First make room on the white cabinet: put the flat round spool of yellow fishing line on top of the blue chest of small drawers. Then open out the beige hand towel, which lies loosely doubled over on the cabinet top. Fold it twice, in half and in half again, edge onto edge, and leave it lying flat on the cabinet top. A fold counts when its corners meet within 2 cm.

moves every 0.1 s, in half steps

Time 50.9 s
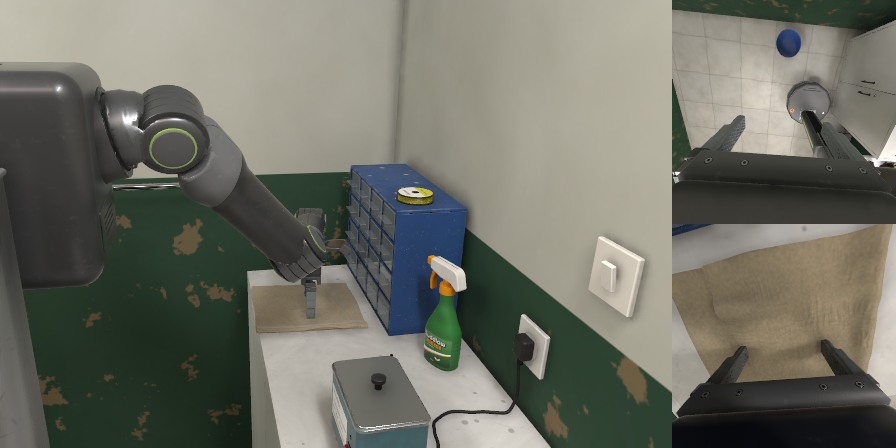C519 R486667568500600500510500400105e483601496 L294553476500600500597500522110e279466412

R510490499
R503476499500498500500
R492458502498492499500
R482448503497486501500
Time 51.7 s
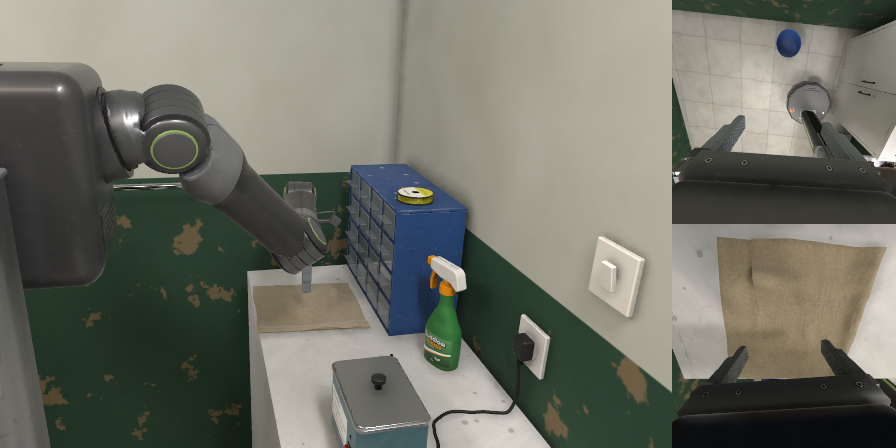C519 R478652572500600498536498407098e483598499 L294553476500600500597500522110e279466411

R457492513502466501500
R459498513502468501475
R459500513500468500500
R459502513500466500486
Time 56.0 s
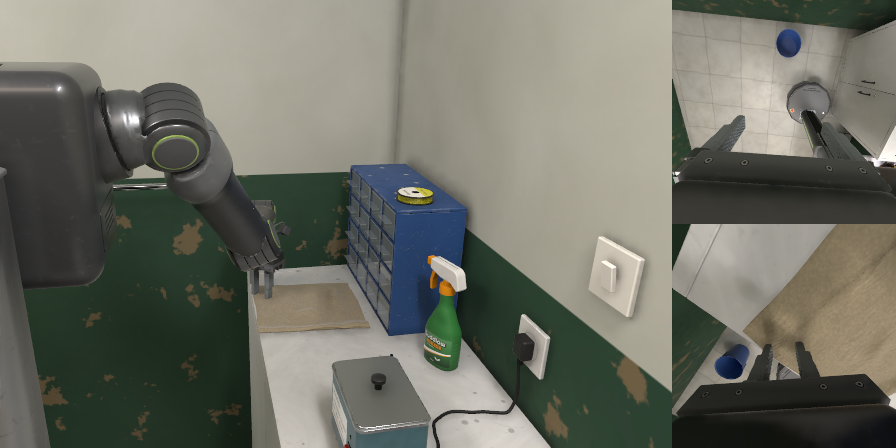C519 R455667581500600500584500446032e461602508 L294553476500600500597500522110e279466411

R503500490500500500493
R505500491
R507500492500500500490
R507500492500500500490
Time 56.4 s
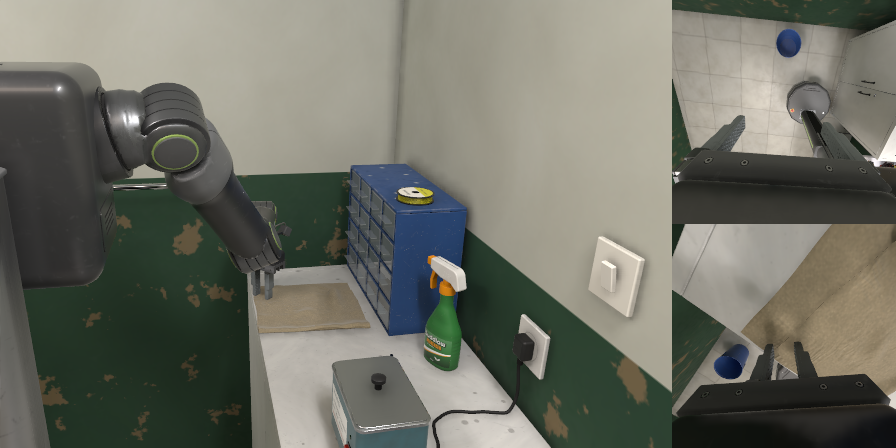C519 R456667580500600500584500446022e462602507 L294553476500600500597500522110e278466411

R507500492500500500490
R509500494
R506500494501500503495
R506500494
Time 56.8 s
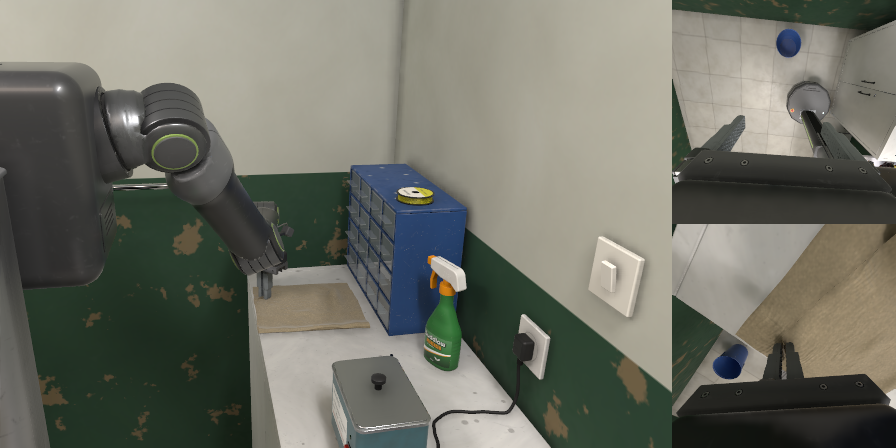C519 R457667579500600500584501446004e463603506 L294553476500600500597500522110e279466411

R506500494500500500495
R506500494
R506498494
hold
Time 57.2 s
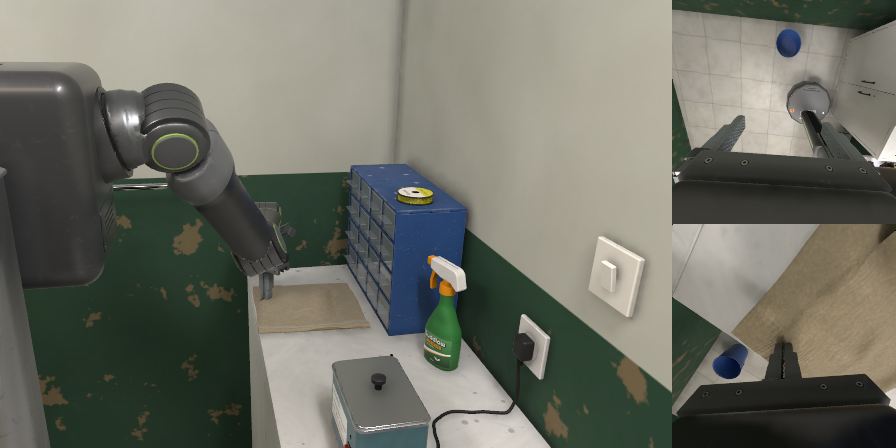C519 R458667578500600500584500446002e464603505 L294553476500600500597500522110e279466411

hold
R501496498
R501494498
R502488497
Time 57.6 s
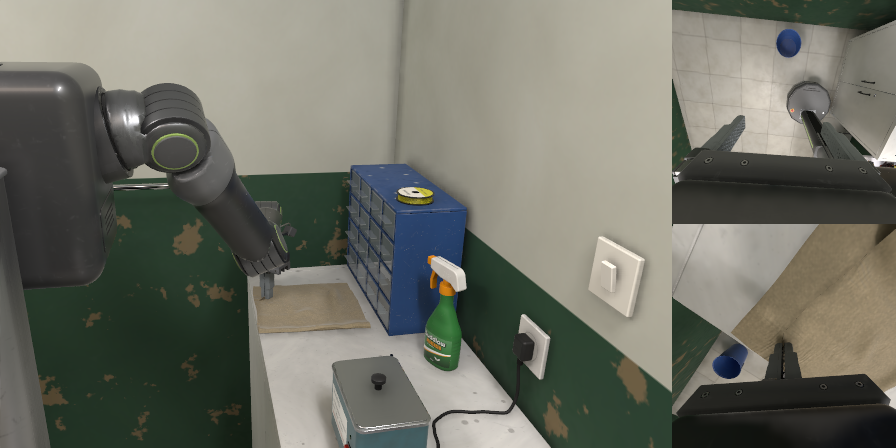C519 R459666578499600500584501446002e465603505 L294553476500600500597500522110e279466411

R503482495
R506476494
R506474494
hold
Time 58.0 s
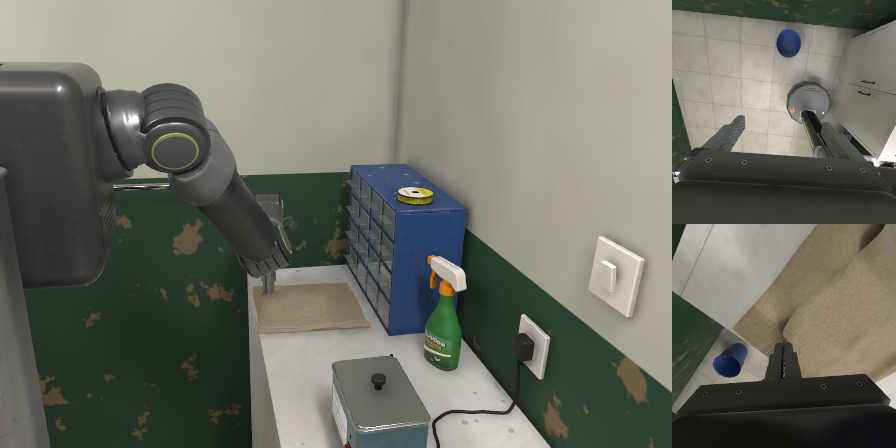C519 R460662577500600500584500446002e467603504 L294553476500600500597500522110e279466411

R501494498
hold
hold
R501484491504506500500
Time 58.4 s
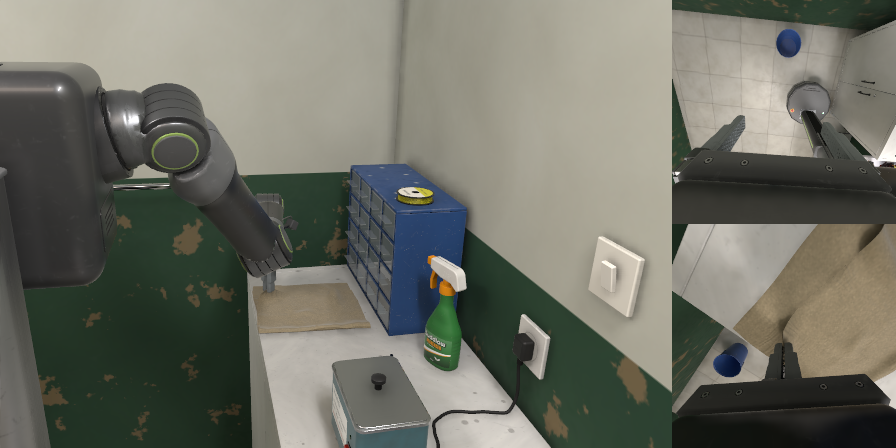C519 R460661577500600500584500446002e467603504 L294553476500600500597500522110e279466411

R500468484510512503500
R504452474516518505500
R508436467519524507500
R508432460519526507500
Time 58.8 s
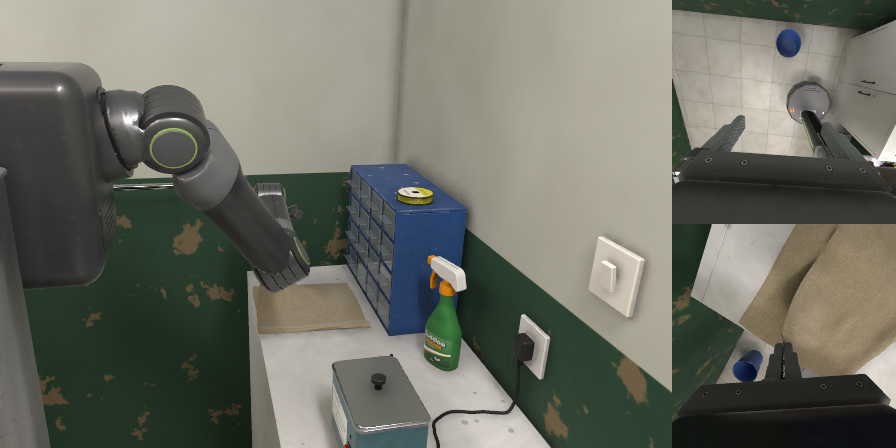C519 R461649572497599513575511435002e476606495 L294553476500600500597500522110e278466411

R507434458519526507500
R507438453518528509500
R506440448517528510500
R508444441517528510500
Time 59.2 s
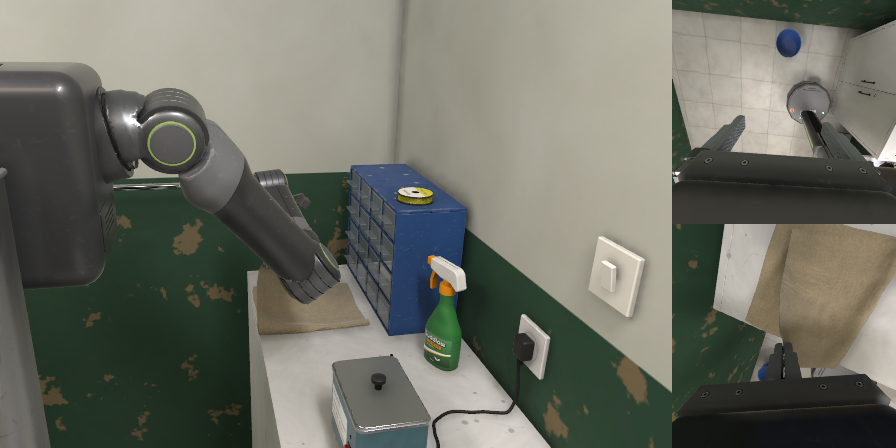C519 R462636561495596528559526423002e489604482 L294553476500600500597500522110e279466412

R509448435516528512500
R511454427513530513500
R513458421511530513500
R513468417506530513500
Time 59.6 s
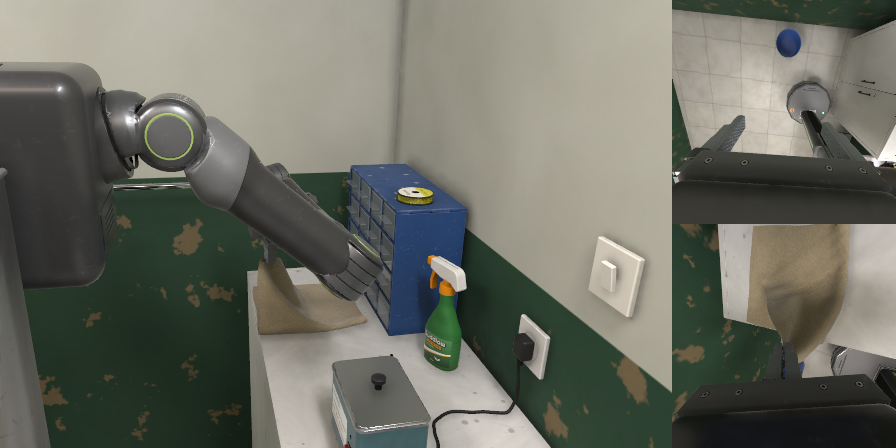C519 R465627547494592538540537416002e506594467 L294553476500600500597500522110e279466412

R512480414504532512500
R511492413502532513500
R512500411497532512500
R514512412494532510500
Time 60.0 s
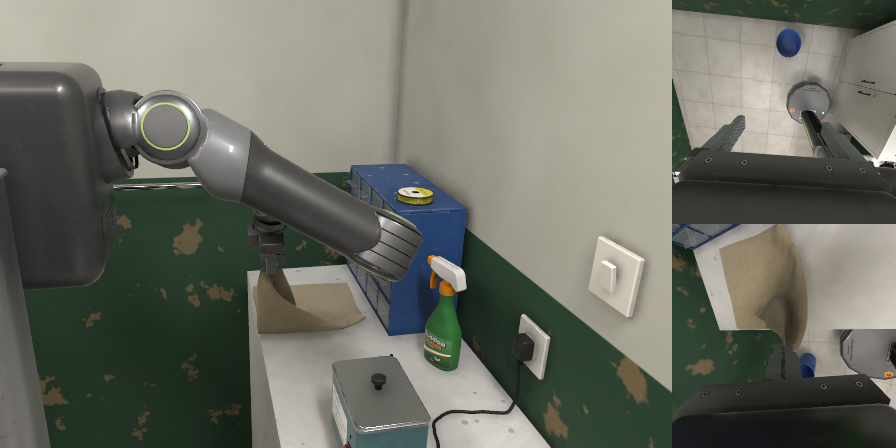C519 R468625525495592540513540409002e519579452 L294553476500600500597500522110e279465412

R513522417491532511500
R511532420489530510500
R511540425486530508500
R510548429483530508500
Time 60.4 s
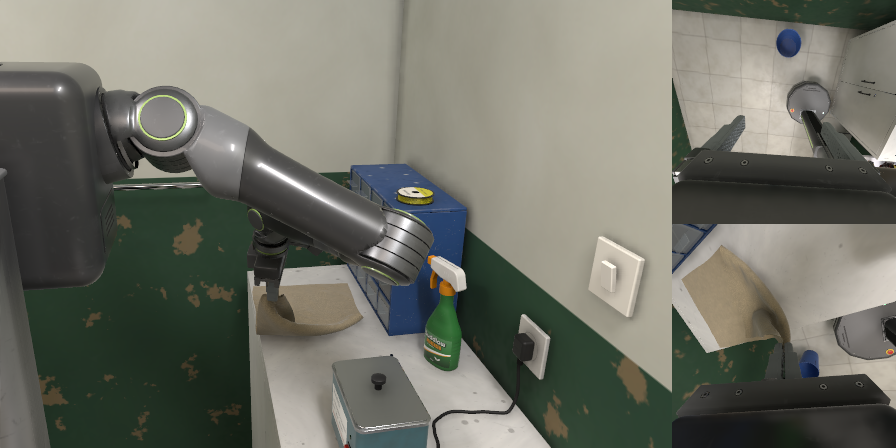C519 R470633509497595532488531406002e521574439 L294553476500600500597500522110e279465412

R510554434481528507500
R509558440481528505500
R506562443481528505500
R507564450479528504500
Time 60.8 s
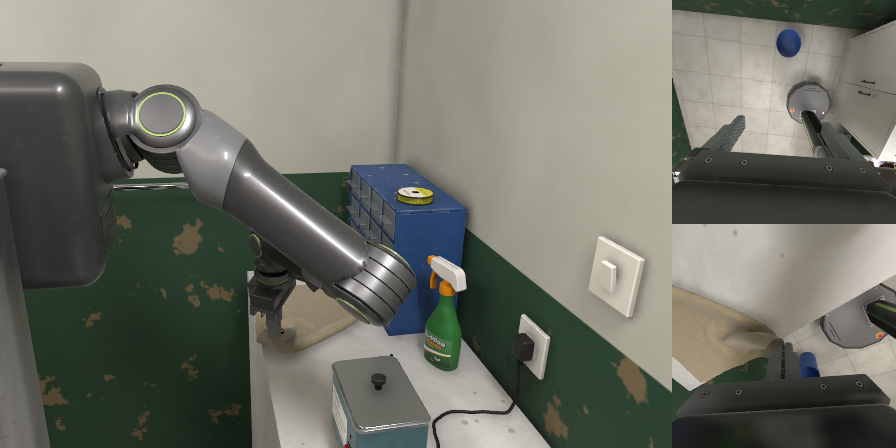C519 R472645497498598520470519407002e514583426 L294553476500600500597500522110e279465412

R507564458480526502500
R505558465483522501500
R503550472484520500510
R502544478487518499504
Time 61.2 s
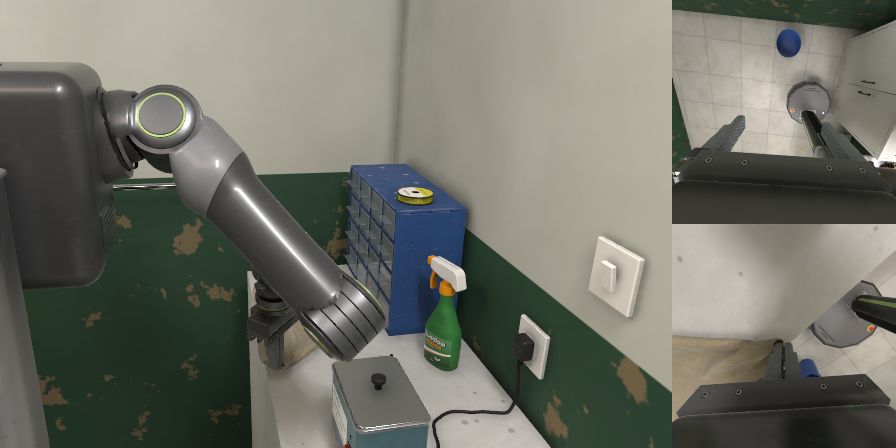C519 R473659489500600505452504413002e504593420 L294553476500600500597500522110e279465412

R501538482488514500513
R501524487491510499500
R502510492496504500527
hold
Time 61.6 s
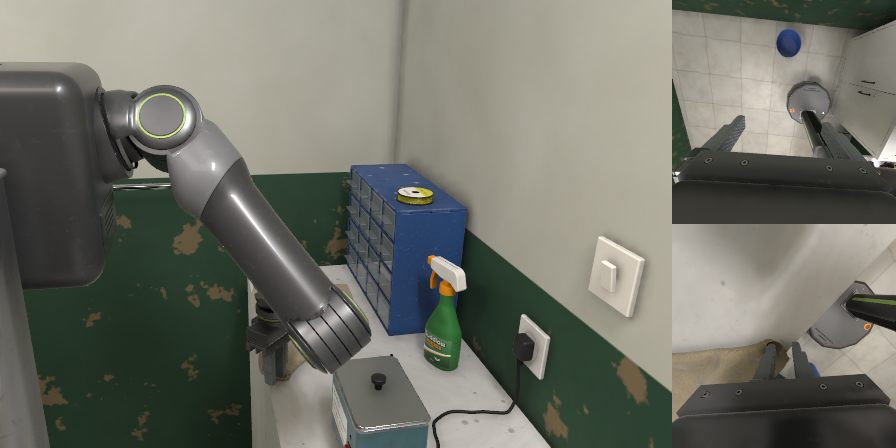C519 R473664487500600500447500415022e499597420 L294553476500600500597500522110e279465412

R501496498500500500518
R499492497
R498486499
R500474500500498500500
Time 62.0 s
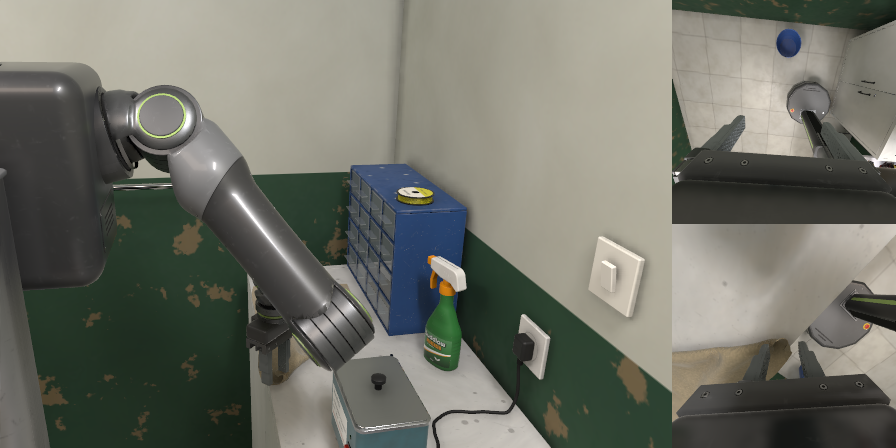C519 R473662487500600500447500415040e500596420 L294553476500600500597500522110e279465412

R501462505500492500500
R501462514498484499500
R500466523498474499500
R500472531498468499500
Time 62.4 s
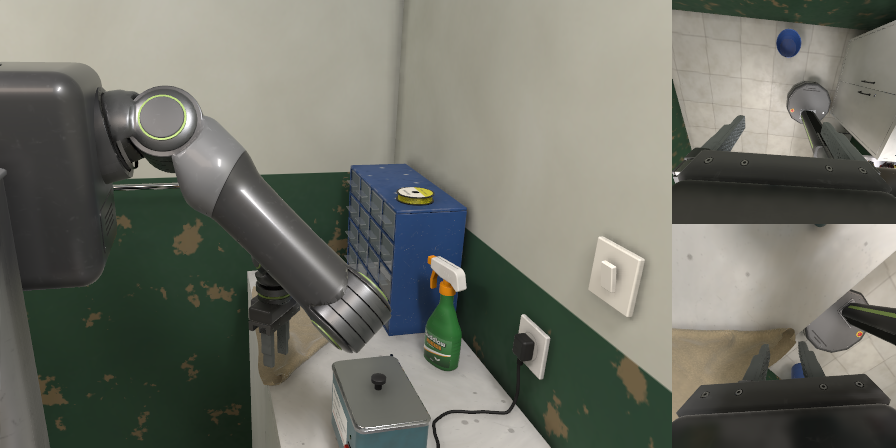C519 R474654491501600499460499408040e506593426 L294553476500600500597500522110e279465412

R501476533498466499500
R502482536498464499500
R501488540500464500500
R500494542502464501500
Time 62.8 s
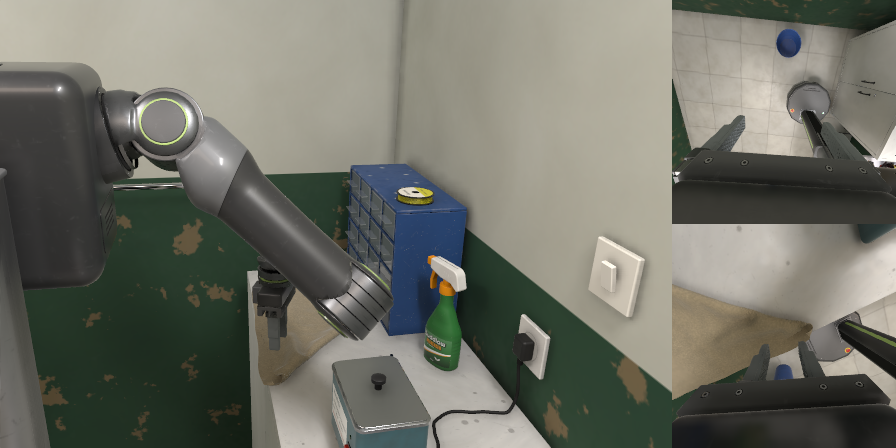C519 R474650500502600499487499401040e508594436 L294553476500600500597500522110e279465412

R500496542500464500497
R499496544500466500500
R501494545500466500500
R502494543502464501500
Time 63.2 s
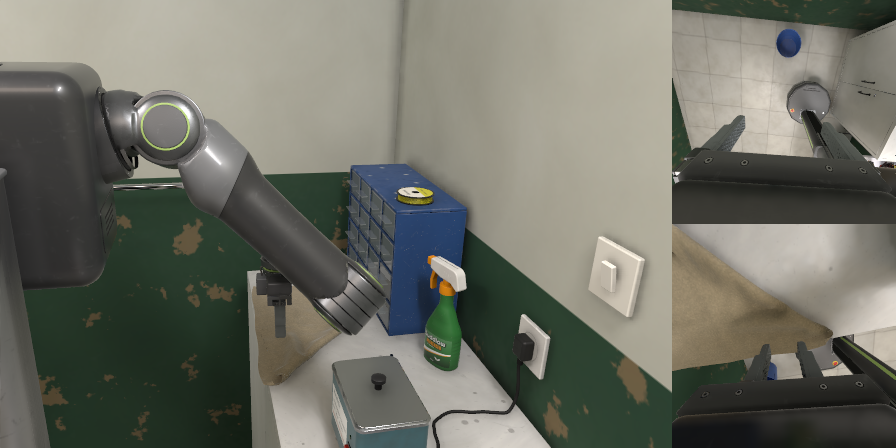C519 R474650510502600499514499401037e506597445 L294553476500600500597500522110e279465412

R500496542502464501500
R499496539500466500500
R499494539500466500500
R501494540500466500497
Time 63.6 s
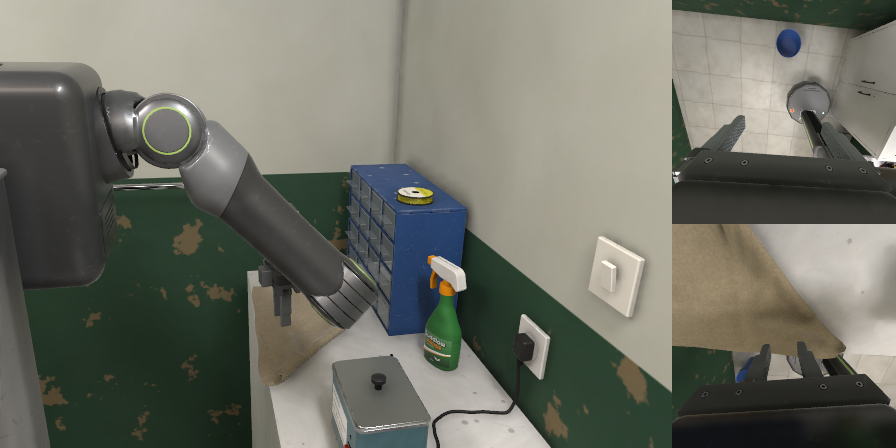C519 R474649520501600499540499408037e504599453 L294553476500600500597500522110e279465412

R501496540500466500500
R501496540501464503500
R501496540501464503500
R501494540502464501500
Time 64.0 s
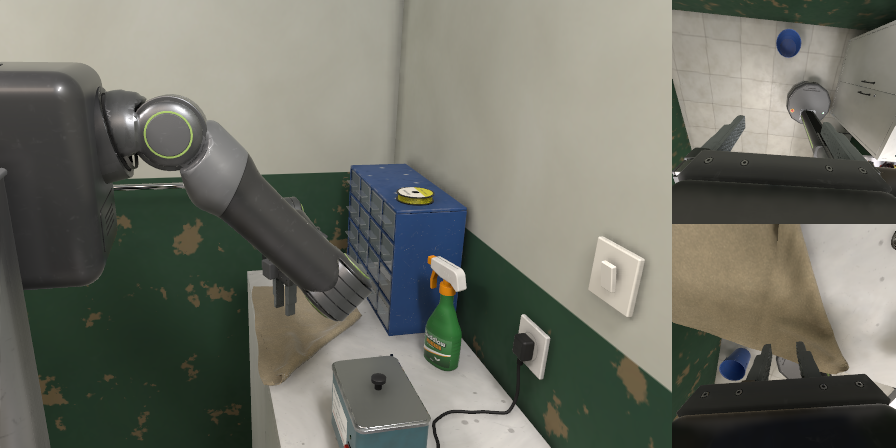C519 R474648529500600500563500422034e502601461 L294553476500600500597500522110e279465412

R499494539500464500500
R499494539500466500500
R499496539502468501500
R500496531502472501500
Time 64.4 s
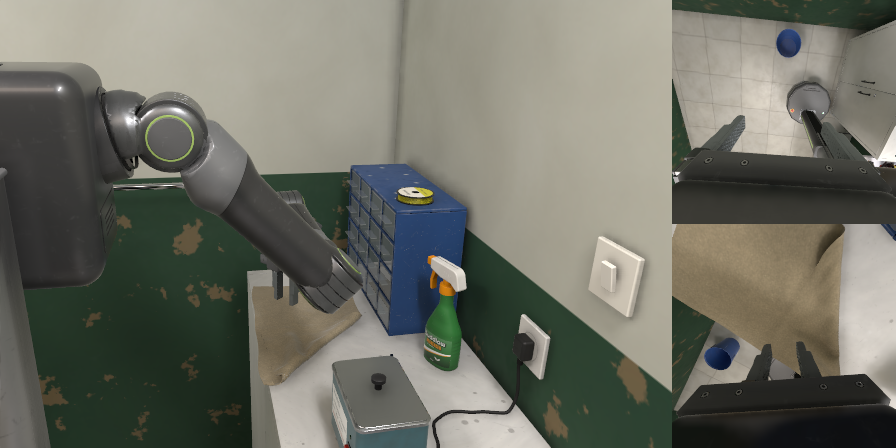C519 R474648539499600500581500441034e498602469 L294553476500600500597500522110e279465412

R500496519500480500497
R499496509
R500498500501498498500
hold
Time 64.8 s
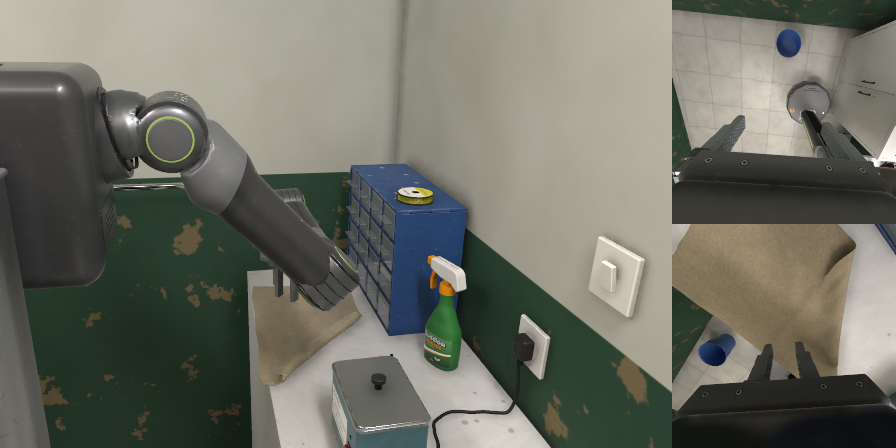C519 R474647541500600500585500447031e497602472 L294553476500600500597500522110e279465412

hold
hold
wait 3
R501500498
hold
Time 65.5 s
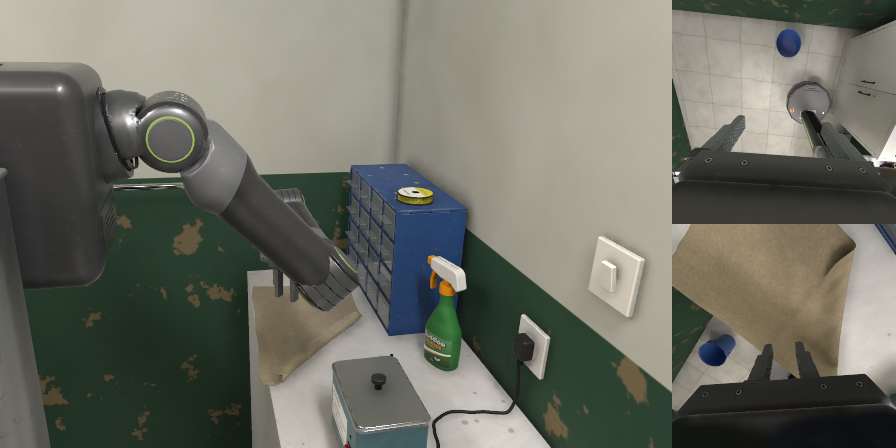C519 R474647541500600500584500446031e497602472 L294553476500600500597500522110e279465412

hold
hold
R490508494500502500500
R478518489500504500500
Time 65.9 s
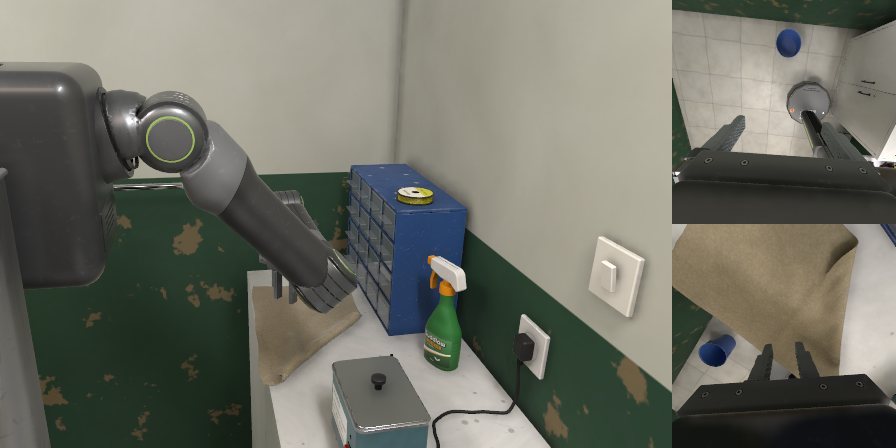C519 R473649540500600500584500446031e496603471 L294553476500600500597500522110e279465412

R466530482502506501500
R460538478502508501500
R458542477500508500500
R462542482500508500500
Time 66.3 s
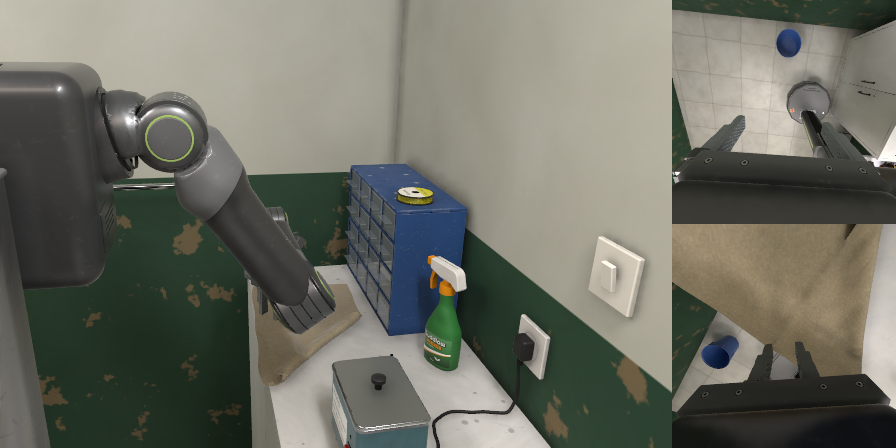C519 R466656537500600500581500442031e487610467 L294553476500600500597500522110e279465412

R475540487500506500500
R490536494
R498526496
R502518497
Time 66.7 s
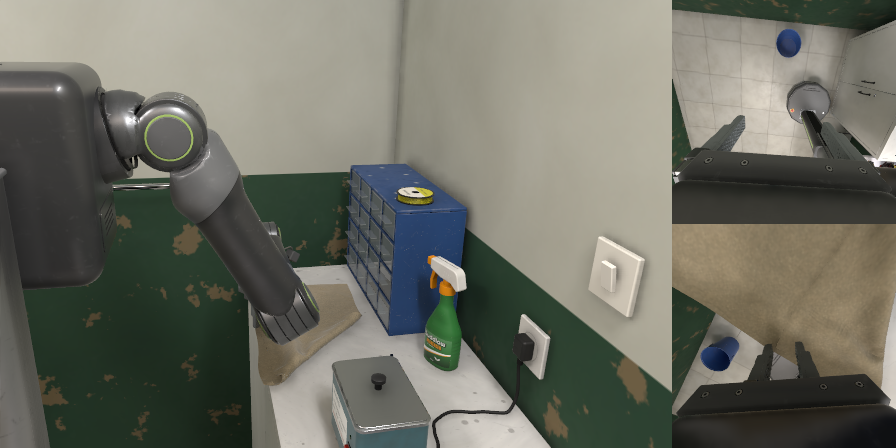C519 R462665535500600500580500439031e481614464 L294553476500600500597500522110e279465412

R501508498
hold
hold
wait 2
R501500498
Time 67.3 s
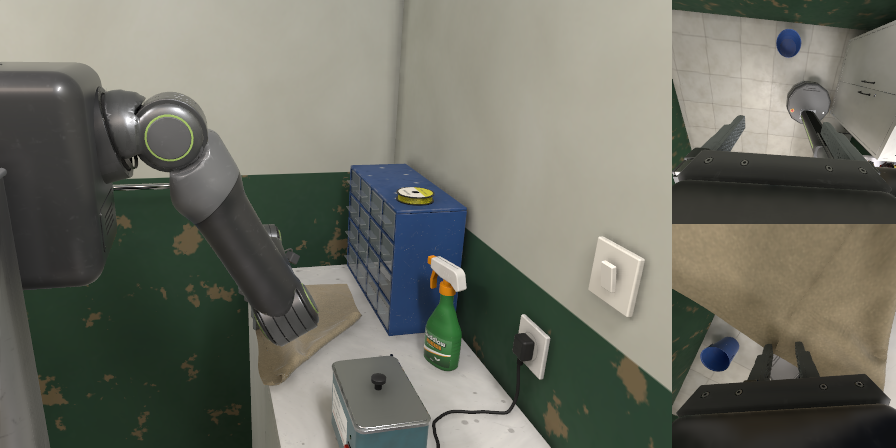C519 R462666535500600500580500439031e481615464 L294553476500600500597500522110e279465412

R501504498
R501506498
R501506498
R501504498
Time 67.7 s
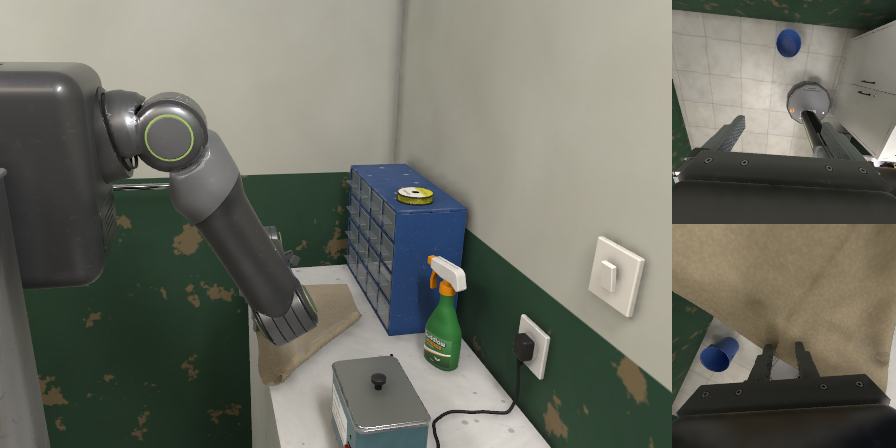C519 R462667535500600500580500439031e481615464 L294553476500600500597500522110e279465412

R501506498
R501498498
hold
hold
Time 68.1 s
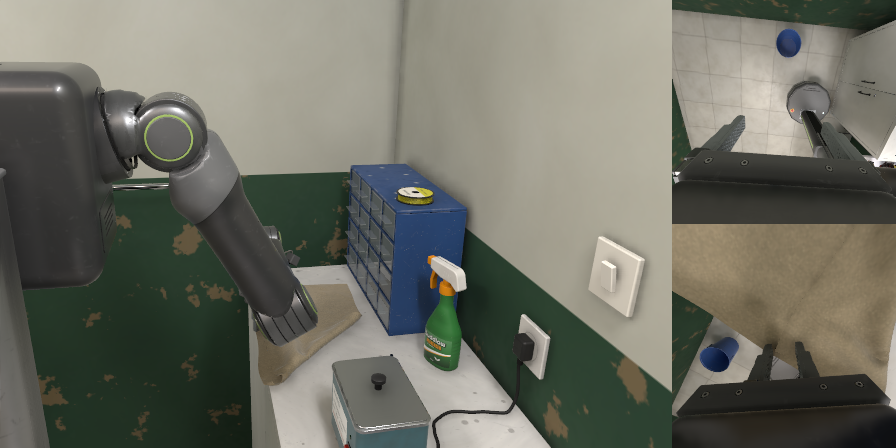C519 R462667535500600500580500439031e481615464 L294553476500600500597500522110e279465412

hold
R499500497
hold
hold
R500500500
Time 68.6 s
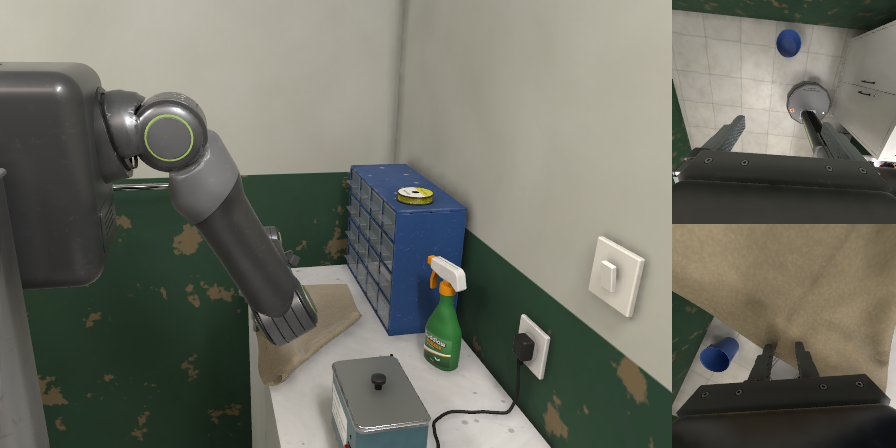C519 R462667535500600500580500439031e481615464 L294553476500600500597500522110e279465412

R503500499502500501493
R505500496
R506500494500500500490
R506500494500500500490
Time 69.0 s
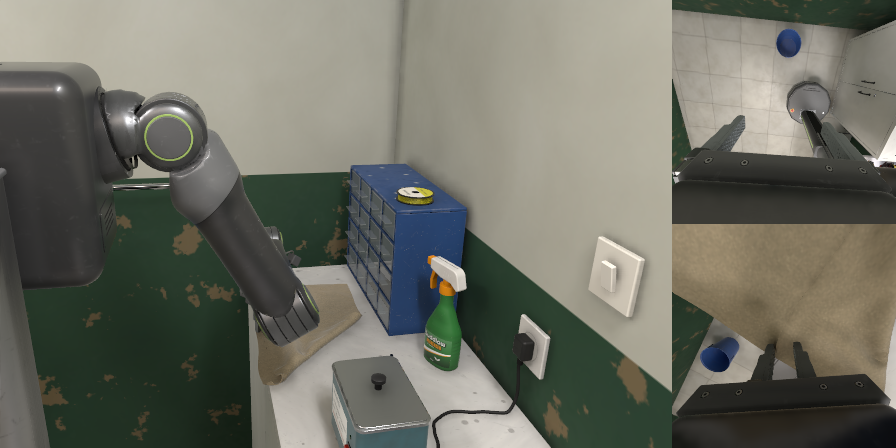C519 R463667535500600501580501439021e481614463 L294553476500600500597500522110e279465412

R506500494500500500490
R507500492
R507500492500500500496
R507500492
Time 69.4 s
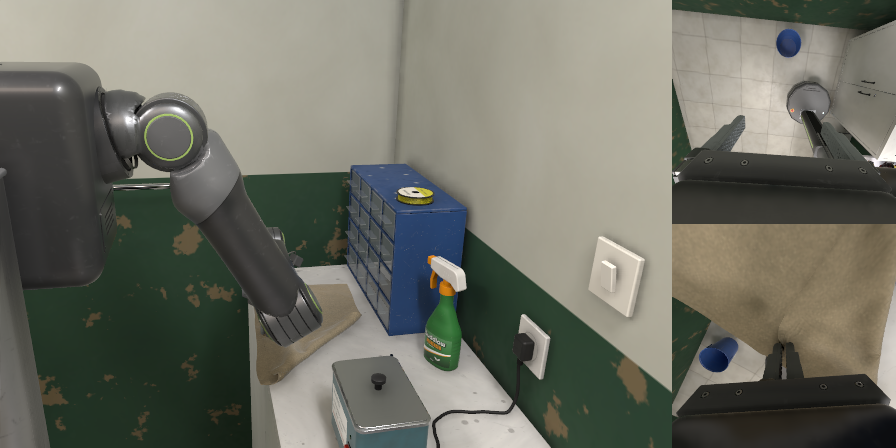C519 R464667534500600500580500439006e483614462 L294553476500600500597500522110e279465412

R506500494500500500495
R506500494
R505500496
R504498498
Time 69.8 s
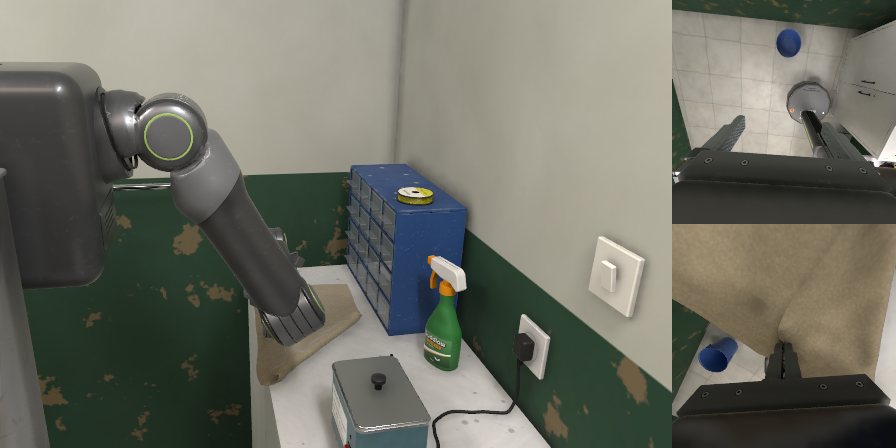C519 R465667533500600500580500439002e484613462 L294553476500600500597500522110e279465412

R501496498
hold
R501492498
R502486497
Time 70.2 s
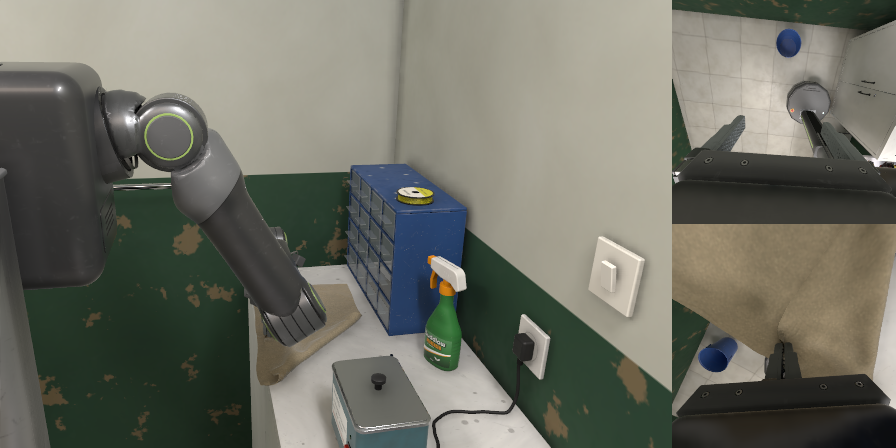C519 R466666533500600500580500439002e484613462 L294553476500600500597500522110e279465412

R503480495
R504476493
R503480495
R502490497
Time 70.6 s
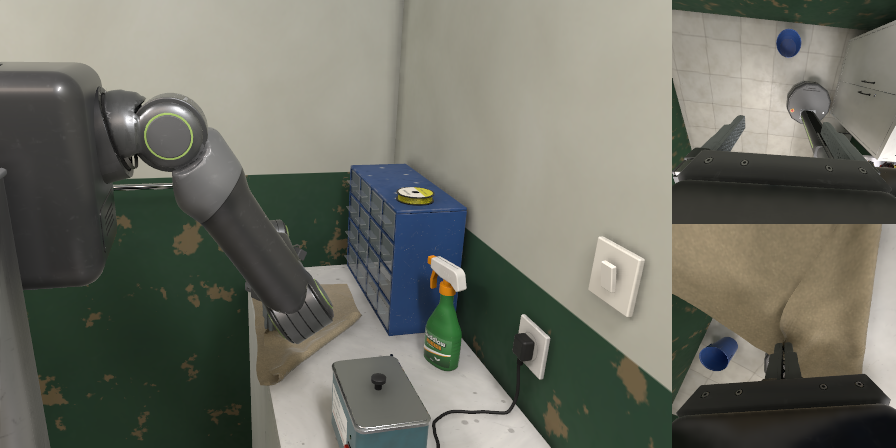C519 R466662532500600501580500439002e487612462 L294553476500600500597500522110e279465412

R501496498
hold
hold
hold
R506486494506500506500
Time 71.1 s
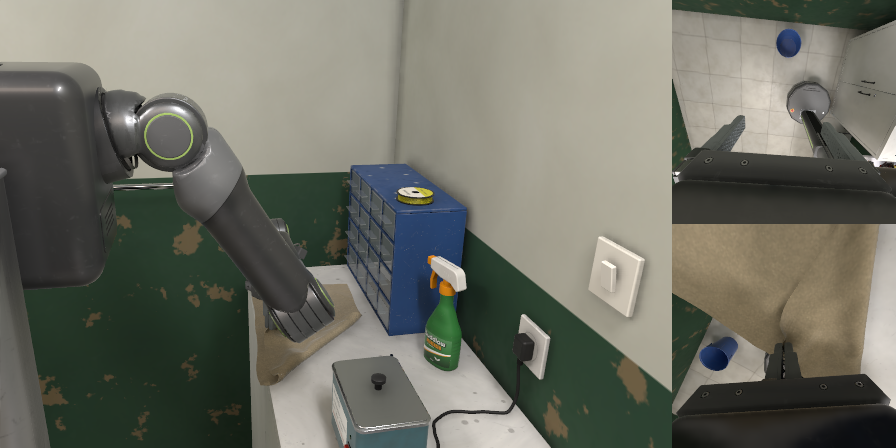C519 R467661532500600500580500439002e487611462 L294553476500600500597500522110e279465412

R512468491509500512500
R525448485512498519500
R534434479516498524500
R542428474518498525500
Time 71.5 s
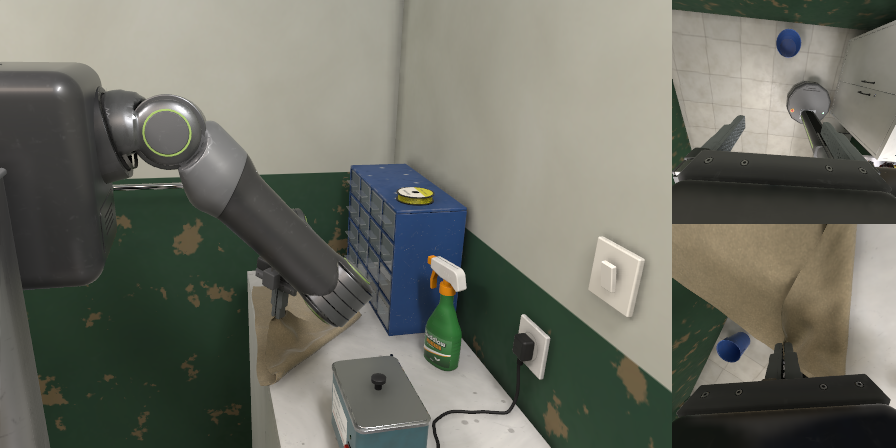C519 R471651529487599509579516441002e505598456 L294553476500600500597500522110e279466412

R546430470515496525500
R552438464510496522500
R559444461506496520500
R563456459497494520500
